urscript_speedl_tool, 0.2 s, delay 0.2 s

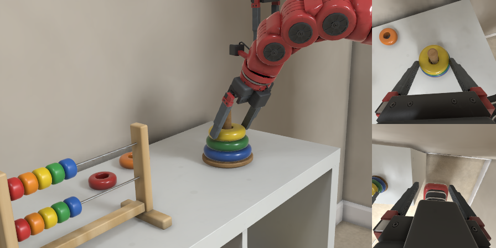R 219 156 1291, 0 100 0, 67 0 74, 80. L 86 305 942, -31 85 43, 81 0 59, 80. Camera 384, -1 30 96, 100 4 0

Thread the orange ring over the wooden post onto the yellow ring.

speedl(in_tool([-0.001, 0.002, -0.001, 0.00, 0.00, 0.00]), a=5) # right
rq_move(0) # right
speedl(in_tool([0.138, -0.064, -0.149, 0.14, 0.07, -0.23]), a=5) # left
rq_move(0) # left
